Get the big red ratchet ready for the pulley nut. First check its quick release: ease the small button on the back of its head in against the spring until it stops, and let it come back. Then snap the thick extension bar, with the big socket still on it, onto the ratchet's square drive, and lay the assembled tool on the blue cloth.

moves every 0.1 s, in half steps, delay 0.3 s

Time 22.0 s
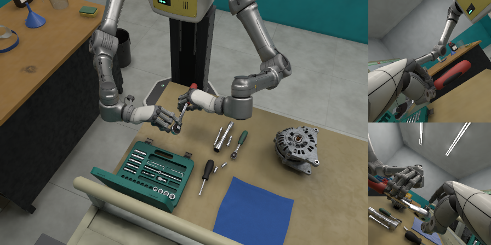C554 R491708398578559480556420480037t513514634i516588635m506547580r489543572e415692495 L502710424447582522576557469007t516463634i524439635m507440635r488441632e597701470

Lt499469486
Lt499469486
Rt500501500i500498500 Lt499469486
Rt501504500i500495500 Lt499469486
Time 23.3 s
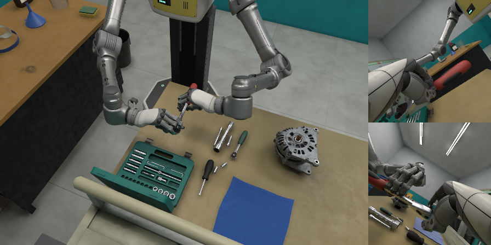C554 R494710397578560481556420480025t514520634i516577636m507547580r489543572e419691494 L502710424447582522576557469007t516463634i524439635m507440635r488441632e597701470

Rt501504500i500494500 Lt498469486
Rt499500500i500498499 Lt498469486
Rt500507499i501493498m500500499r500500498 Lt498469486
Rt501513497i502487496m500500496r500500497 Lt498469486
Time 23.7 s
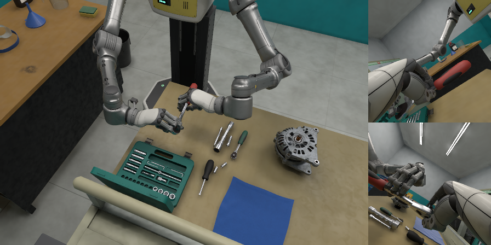C554 R494710397578560481556420480020t514523634i516572636m507547580r489543572e419691494 L502710424447582522576557469007t516463634i524439635m507440635r488441632e597701470

Rt501518496i502483495r500500497 Lt498469486
Rt501516496m500500496r500500497 Lt498469486m499510495
Rt501517496i502483495m500500497r500500497 Lt498469486
Rt501516496m500500497r500500497 Lt497469486
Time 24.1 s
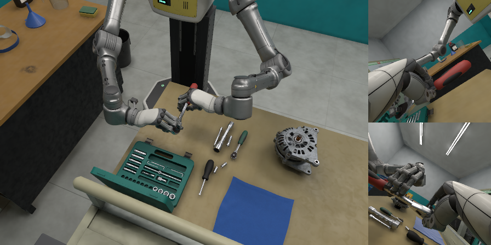C554 R494710397578560481556420480017t514525634i517570635m507547578r489544570e419691493 L502710424447582522576557469007t516463634i524439635m507440635r488440632e597701470

Rt501516496m500500497r500500497 Lt497469486
R499496506t501516496m500500497r500501497 Lt497469486
Rt501516496m500500497r500501497 Lt497469486
Rt501516496m500500497r500501497 Lt497469486
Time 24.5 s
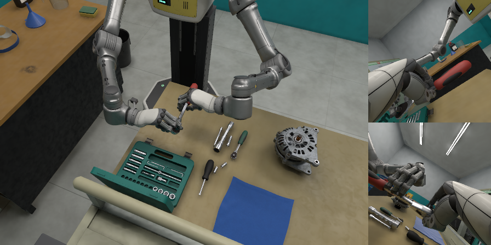C554 R494710397578560481556420480016t515526633i516569635m507547574r489544566e419691493 L502710424447582522576557469007t516463634i524439635m506440635r488440632e597701470

Rt501516496m500500497 Lt497469486
Rt500515497r500501498 Lt497469486
Rt500507499i501492498m500501500r500501500 Lt497469486
Rt500500499i500501500m500500502r500500501 Lt497469486
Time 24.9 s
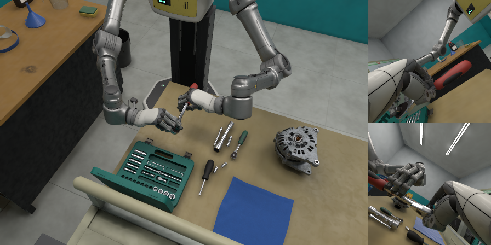C554 R494710397578560481556420480016t515526633i516569635m507547570r489545562e419691494 L502710424447582522576557469007t516463634i524439635m506440635r488440632e597701470

Rt500500499 Lt496469486
Rt500499500r500499501 Lt496469486
Ri500500499 Lt496469486
Rt500499500 Lt496469486
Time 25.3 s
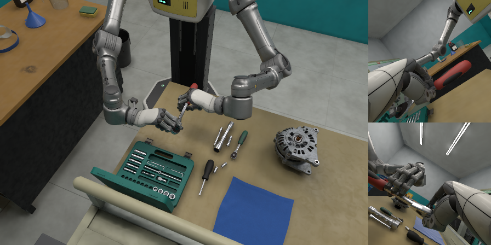C554 R494710398578560481556420480018t514525633i516571635m507547570r489545562e419691494 L502710424447582522576557469007t516463634i524439635m506440635r488440632e597701470

Rt499496500i500505500m500500501r500500501 Lt496469486
Rt498491500i500513500m500499503r500499504 Lt496469486
R499496504i500513500m500498504r500499506 L500494502500498500500t496469486
Rt499495500i500507500m500500507r500499506 Lt496469486
Rt500500501m500501506r500500504 Lt496469486
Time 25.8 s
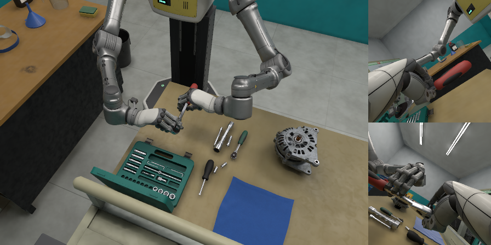C554 R494710398578560481556420480022t514522633i516573635m507547571r489545563e419691494 L502710424447582522576557469007t516463634i524439635m506440635r488440632e597701470

Rt500502500r500500503 L501496504t495469486
Rm500501502 Lt495469486
Lt495469485
Lt495469485
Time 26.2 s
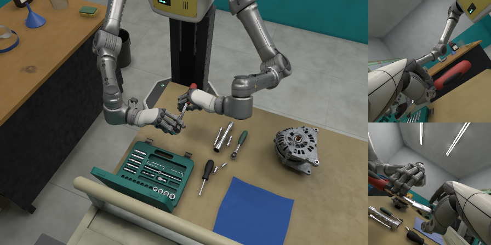C554 R494710398578560481556420480035t513515634i516585635m507546578r489543570e419691494 L502710424447582522576558469007t516463634i524439635m506440635r488441632e597701470

Lt495469486
Lt495469486
R488488508 Lt495469486i498515493
R468474513 Lt495469486
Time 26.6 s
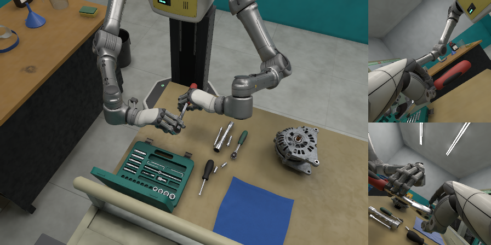C554 R494710398578560481556420480033t513517634i516585635m507547580r489543571e419691494 L502710424447582522576558469007t516463633i524439635m506440635r488441632e597701470

R455464516e457494509 Lt495469486
R453460516 Lt494469486
R466470513 L500500508499496496500t494469486
R486486507 L504508517500490492500t494469486
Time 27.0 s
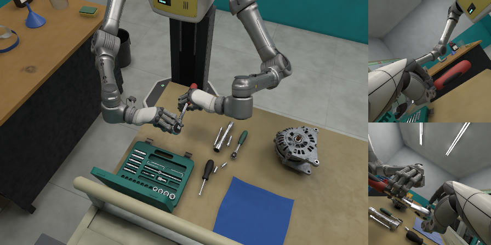C554 R491708398578560480556420480033t513517634i516585635m507547580r489543571e416692495 L502710424447582522576558469007t516463633i524439634m506440635r488441632e597701470

L510518529499482485500t494469486
R501496504 L514524536499476479500t494469486
L513526542500472475500t494469486
L512528544500470475500t494469486e540498542
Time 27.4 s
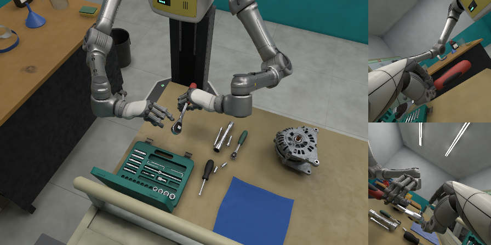C554 R484702400578560480556420480033t513517634i516585635m507547580r489543571e409691497 L503711426449583520579555472007t516463633i524439634m506440635r488441632e599702472

L513528542499470477500t494469486
L513528542499472477500t494469486
L513528542500472475500t493469486
L513530542500472475500t493469486
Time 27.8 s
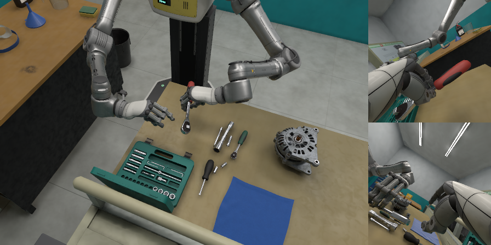C554 R484702400578560481556420480033t513517634i516585635m507547580r489543571e409691497 L506718433461591511591540489007t516463633i524439634m506440635r488441632e609701481

R497496503 L511530542498470475500t493469486
L511530542498470475500t493469486m500510494
L511528542499472477500t493469486
L509528539499474477500t493470486e481538530
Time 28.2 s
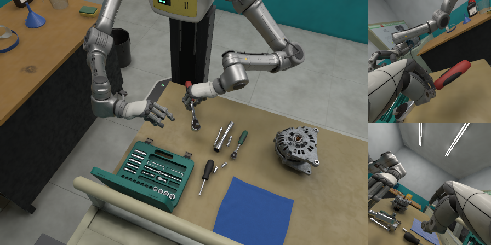C554 R484702400578560481556420480033t513517634i516585635m507547580r489543571e409691496 L510727442478598503597521512007t516463633i524439634m506440635r488441632e615702491

L507536530499478479500t493470486e479540528
L505546522499484485500t493470486
L503546513500492492500t492470486
L501538506t492470486
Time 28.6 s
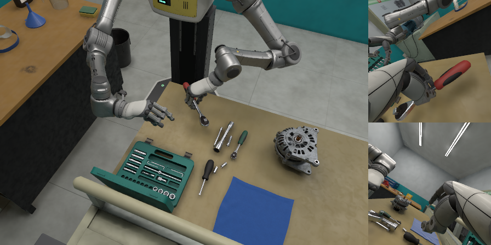C554 R484702400578560481556420480033t513517634i516585635m507547580r489543571e409691496 L513733449493600500595507530007t516463633i524439634m506440634r488441632e613707497

L499522504t492470487
L499506504t492470487
R499498504 Lt492470486
Lt492470486
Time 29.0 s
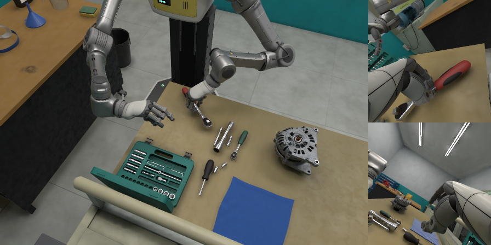C554 R484702400578560481556420480033t513517634i516585635m507547580r489543571e409691496 L514743452500600500593500537007t516463633i524439634m506440634r488441632e611712503

Lt492470486
Lt492470486
L500498502t496479492i499511496m500507497r501502499
Lt498494498i500503499m500502499r500501500
Lt500501500i500499500m500499500r500499500
hold
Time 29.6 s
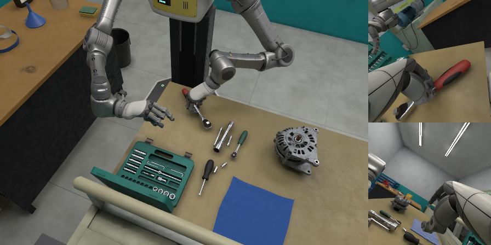C554 R484702400578560481556420480033t513517634i516585635m507547580r489543571e409691496 L514744452500600500593500537007t516463633i524439634m506440634r488441632e611713503

Li500499500m500499500r500499500
Lt500500499i500499500m500499500r500498500
Lt500502500i500496500m500497500r500496500
Lt499505500i500493500m500493500r500493500
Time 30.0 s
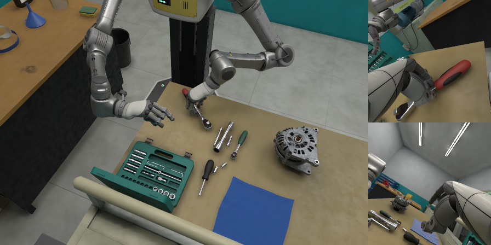C554 R484702400578560481556420480033t513517634i516585635m507547580r489543571e409691496 L514744452500600500593500537011t516465633i524438635m506438635r488439632e611713504

Lt499504501i500492500r500491500
Lt500502501i500494501m500495501r500494500
Li500499501
hold
Lt500499500
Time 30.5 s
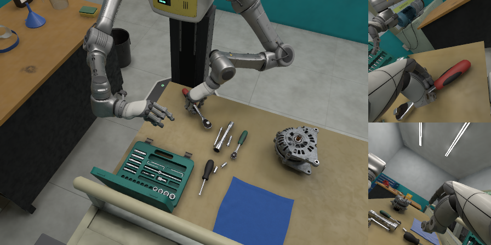C554 R484702400578560481556420480033t513517634i516585635m507547580r489543571e409691496 L514744452500600500593500537021t515469633i524431635m507432635r488432632e611713503

hold
Li501500500
L500492502
L500468502
L500444498500502500500
L511434486500510500500
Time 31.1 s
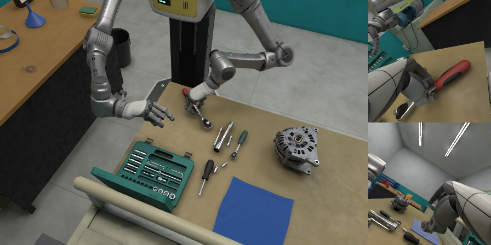C554 R484702400578560481556420480033t513517634i516585635m507547580r489543571e409691496 L514744452500600500593500537022t515469634i525430636m507430636r488429632e611713503

L523440470502520498500e528440443
L533462454502530498500e529432445
L539484445502536500500e528430451
L544494442504538501500e521434454
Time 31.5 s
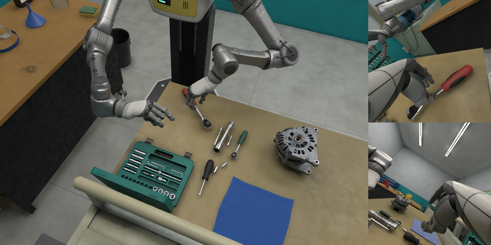C554 R484702400578560480556420480033t513517634i516585635m507547580r489543571e409691496 L516733450500600500595500532022t515469634i525430636m507430636r488429632e613708498

L544494442504538501500e509444453
L542494442502538500500e498456454
L542494442502538498500e488466454
L544492442502538498500
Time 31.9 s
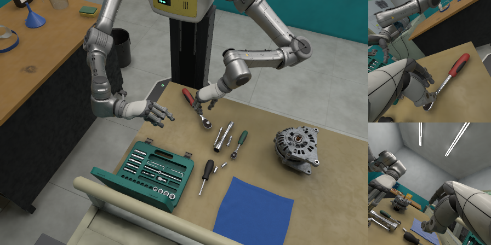C554 R484702400578560480556420480033t513517634i516585635m507547580r489543571e409691496 L524730438500600502600500506022t515469634i525430636m507430636r488429632e619693487

L542494444502538498500
L542494444502538498500
L539494447502536500500
L533494456502530500500
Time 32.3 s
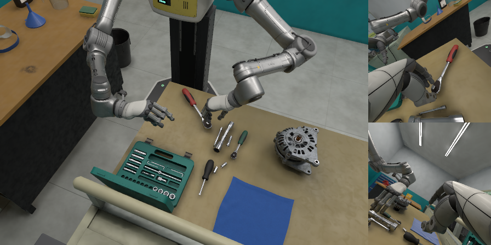C554 R484702400578560480556420480033t513517634i516585635m507547580r489543571e409691496 L534729425501600503597500478022t515469634i525430636m507430636r488429632e618685478

L526496467500524498500
L514498485
L502498498
hold
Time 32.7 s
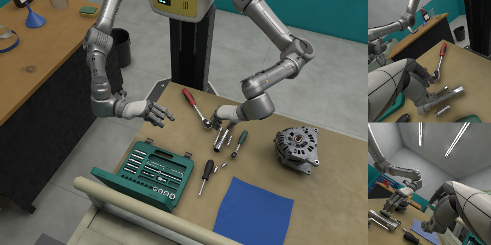C554 R484702400578560480556420480033t513517634i516585635m507547580r489543571e409691497 L543729414501600505588502453022t515469634i525430636m507430636r488429632e611681468

hold
hold
L500522502t500499500i500502500m500502500r500502500
L500544502500502500500t500497499i499503499m500502499
